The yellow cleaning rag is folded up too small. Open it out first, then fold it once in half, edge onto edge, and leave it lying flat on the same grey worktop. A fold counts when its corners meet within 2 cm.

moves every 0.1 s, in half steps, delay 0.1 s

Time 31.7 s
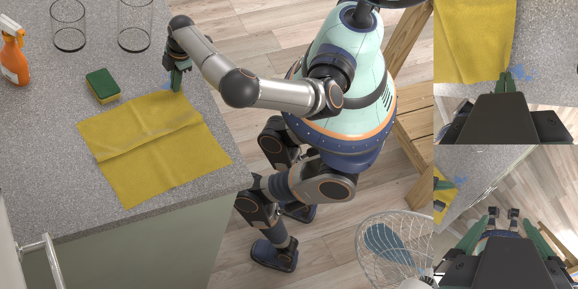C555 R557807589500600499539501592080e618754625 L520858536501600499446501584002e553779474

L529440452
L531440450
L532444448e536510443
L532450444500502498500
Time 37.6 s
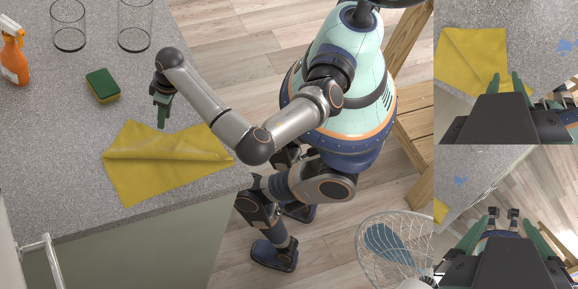C555 R557807589500600499539500592080e618754625 L511849501500600500536500593027e563797449

L431512529502530500500e462472557
L444510524500526502500e471478550
L457508518500520502500e480484540
L477504509e489490523
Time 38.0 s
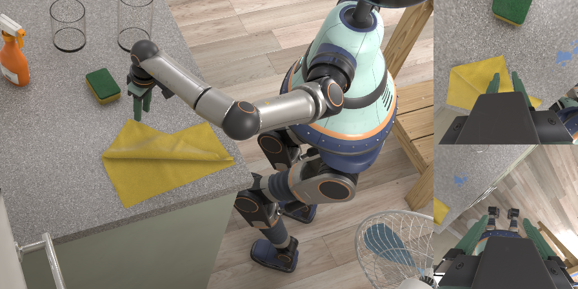C555 R557807589500600499539500592080e618754625 L498852507500600500555500583027e554791461

L492502503
hold
hold
L500518500500488502500
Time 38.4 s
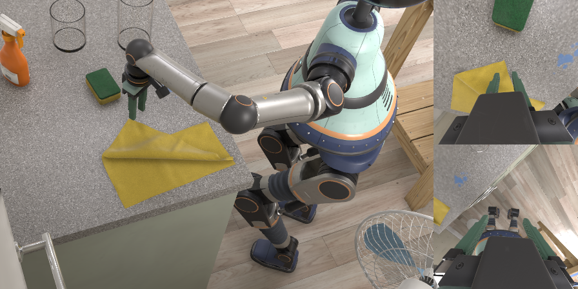C555 R557807589500600499539500592080e618754625 L495852508500600500557500582027e553789464

L498538500498474502500
L498548498498468502500e495502507
L498544500498472502500e494496511
L500532500498484500500e497498508
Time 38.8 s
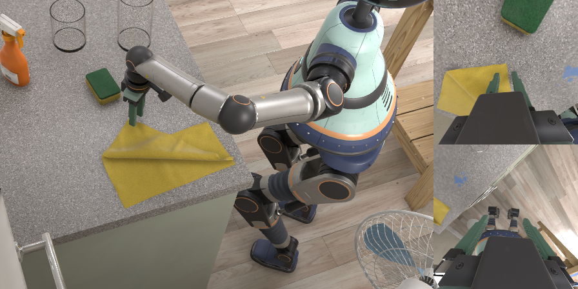C555 R557807589500600499539500592080e618754625 L495860507499600499542502591027e552790465

L500522500500494500500
L500512498500498500500
hold
hold
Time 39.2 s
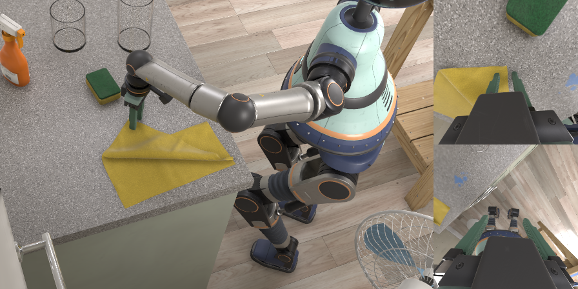C555 R557807589500600499539501592080e618754625 L495863508499600498537502593027e551790466

L497504492500500500485
L494504485500500498473
L496504487
hold
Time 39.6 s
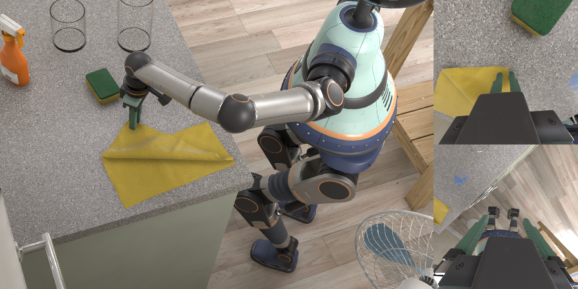C555 R557807589500600499539500592080e618754625 L494863506499600498537502593011e552790466

hold
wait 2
L500502498
L501492490500496500500
L501480482502492500500
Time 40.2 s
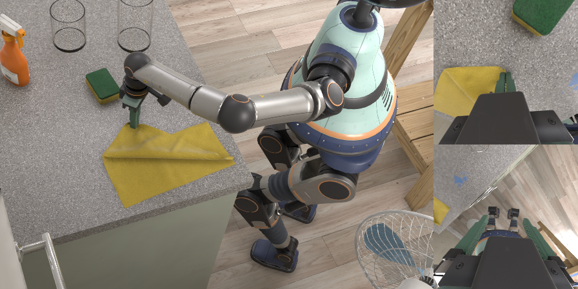C555 R557807589500600499539501592080e618754625 L494863506499600498537502593002e552790465

L500466474504488499500
L501456466502484498500
L501446454502478498500
L502442444500474500500
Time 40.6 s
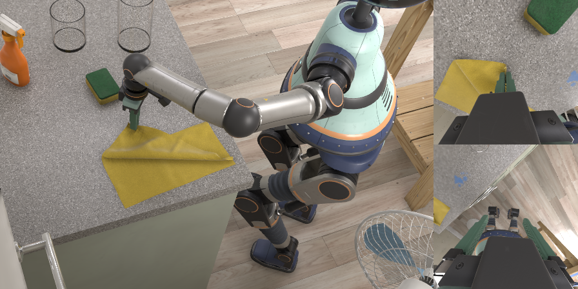C555 R557807589500600499539501592080e618754625 L494857500500600500529500596002e554789462

L503442436500470500500
L501448436498468500500
L500458441498472500500
L501468452500476500500
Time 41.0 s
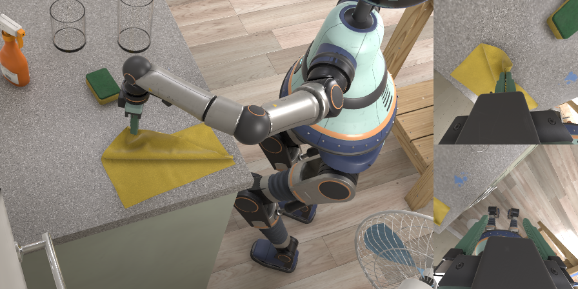C555 R557807589500600499539501592080e618754625 L495846489500600501511499599002e560788456

L502482472500486500500
hold
hold
L498500500
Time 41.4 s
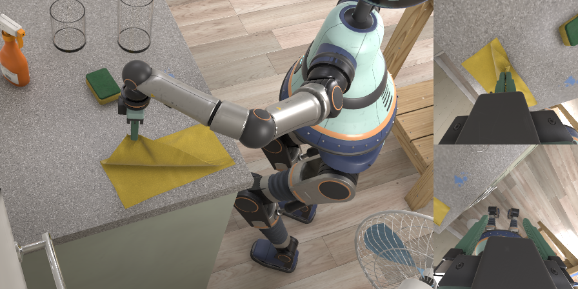C555 R557807589500600499539500592080e618754625 L495840480500600500497500600002e562787454

hold
hold
hold
hold
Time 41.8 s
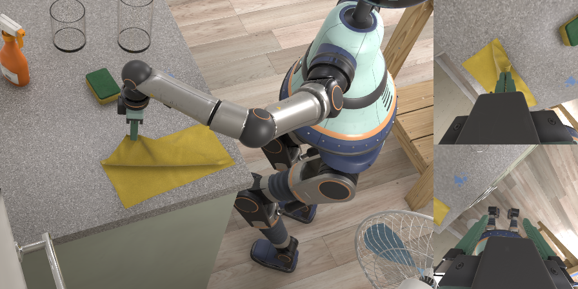C555 R557807589500600499539500592080e618754625 L495840480500600500497500600002e562787454

hold
hold
hold
L501500478500488500500
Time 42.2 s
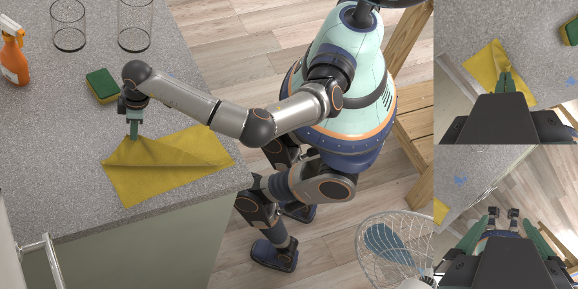C555 R557807589500600499539500592080e618754625 L495840480500600500497500600002e562787454

L502502454500478500500
L503510436500470500500
L502520428500466500500
L502532426500466500500
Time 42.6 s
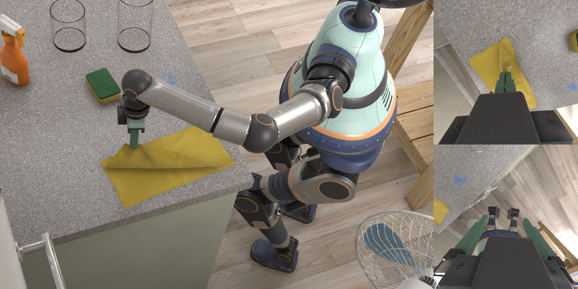C555 R557807589500600499539500592080e618754625 L495841472500600500483500599002e564789451

L502544428498466500500
L501554434498468500500
L502558442500474500500
L503554452500482500500
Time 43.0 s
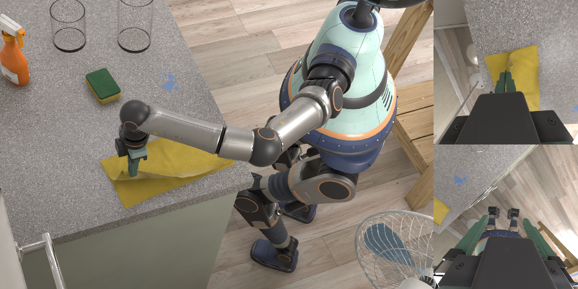C555 R557807589500600499539501592080e618754625 L496848458500600500462500592002e566795446

L501548464500490500500
L499538476
L500528484500500500518
L501516490
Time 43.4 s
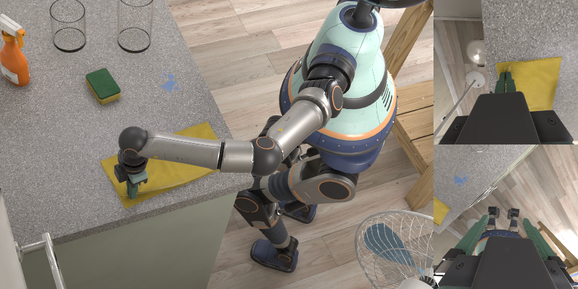C555 R557807589500600499539501592080e618754625 L496860448500600500451500587002e567800444

hold
hold
hold
hold
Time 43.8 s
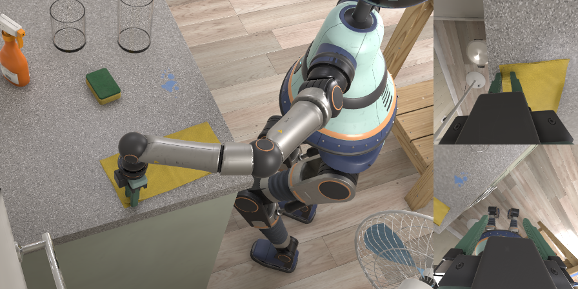C555 R557807589500600499539501592080e618754625 L496862447500600500451500587020e568800444

L506488489500500500505
L513472478500500500509
L516450484
L518432505500500500509
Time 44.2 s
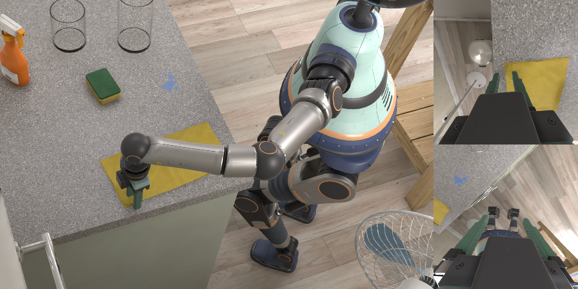C555 R557807589500600499539500592080e618754625 L498859445500600500451500587029e569801442

L529432536
L546444561498500500510
L556456577
L559464581500500500510
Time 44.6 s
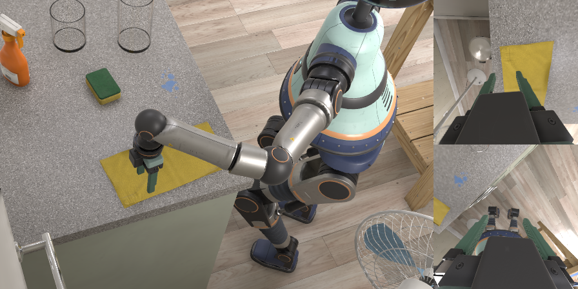C555 R557807589500600499539500592080e618754625 L506844453499600500451500587047e573801440

L559468583e512520490
L561468585502500498510e500508498
L561470585
L561470585500500498509
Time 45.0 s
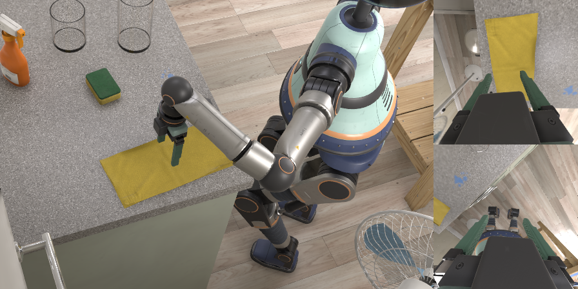C555 R557807589500600499539500592080e618754625 L518837471499600500451500587066e576804437

L557470581
L557470579502500498506
L551472570
L541478556
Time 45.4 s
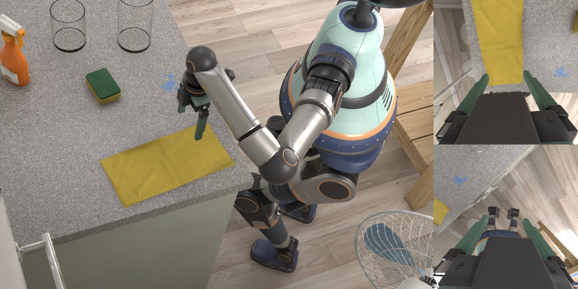C555 R557807589500600499539500592080e618754625 L530831488499600499451500587080e576799439

L524488534
L508498511
hold
L500500500500500498500
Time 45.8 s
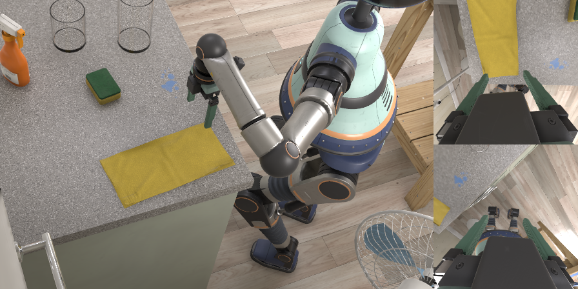C555 R557807589500600499539500592080e618754625 L535828493499600500451500587080e576794440

hold
hold
L498502500
hold
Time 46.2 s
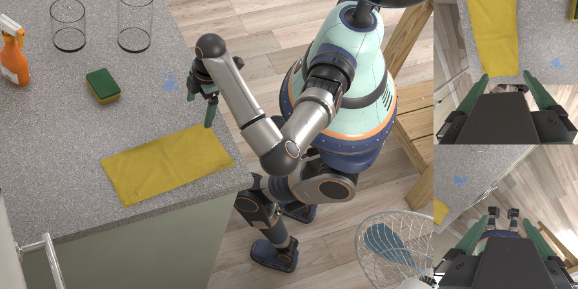C555 R557807589500600499539500592080e618754625 L535828494500600500451500587080e576793440

hold
hold
hold
hold
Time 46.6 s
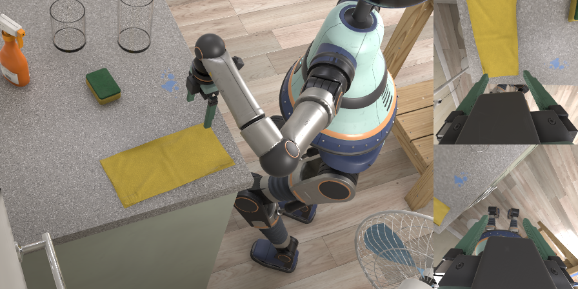C555 R557807589500600499539500592080e618754625 L534829494500600500451500587080e576793440

hold
hold
hold
hold
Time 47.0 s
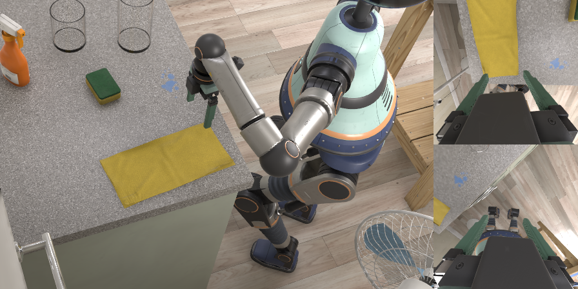C555 R557807589500600499539500592080e618754625 L534829494500600500451500587080e576793441

done
